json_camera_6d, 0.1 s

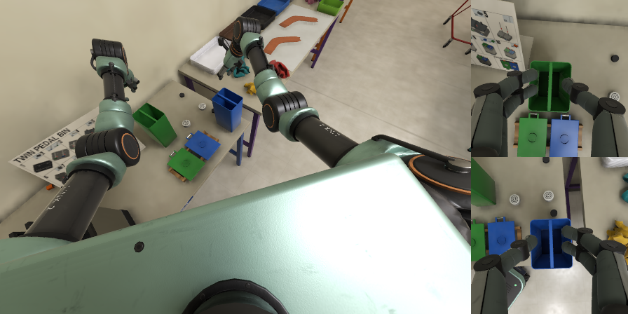R -53 -387 732, -38 11 92, 59 -74 34, 32, tips 0 -25 145, 12 24 146, -12 24 146. L -466 -278 685, -39 13 91, 56 -75 35, 31, tips 0 25 146, 12 -23 146, -12 -24 147. Base. Camera 872, 0 -41 -91
{"right": {"position": [-0.053, -0.387, 0.732], "rotation": [-0.713, -0.668, -0.213, 0.589, -0.735, 0.336], "gripper": 0.032, "thumb": [0.000, -0.025, 0.145], "index": [0.012, 0.024, 0.146], "middle": [-0.012, 0.024, 0.146]}, "left": {"position": [-0.466, -0.278, 0.685], "rotation": [-0.732, -0.643, -0.223, 0.556, -0.754, 0.349], "gripper": 0.031, "thumb": [0.000, 0.025, 0.146], "index": [0.012, -0.023, 0.146], "middle": [-0.012, -0.024, 0.147]}, "base": [0.000, 0.000, 0.000]}

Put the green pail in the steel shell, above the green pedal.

{"right": {"position": [-0.052, -0.378, 0.752], "rotation": [-0.713, -0.668, -0.214, 0.589, -0.735, 0.336], "gripper": 0.032, "thumb": [0.000, -0.025, 0.146], "index": [0.012, 0.024, 0.146], "middle": [-0.012, 0.024, 0.146]}, "left": {"position": [-0.466, -0.269, 0.704], "rotation": [-0.732, -0.643, -0.224, 0.556, -0.754, 0.349], "gripper": 0.032, "thumb": [0.000, 0.025, 0.145], "index": [0.012, -0.024, 0.146], "middle": [-0.012, -0.023, 0.147]}, "base": [0.000, 0.000, -0.001]}
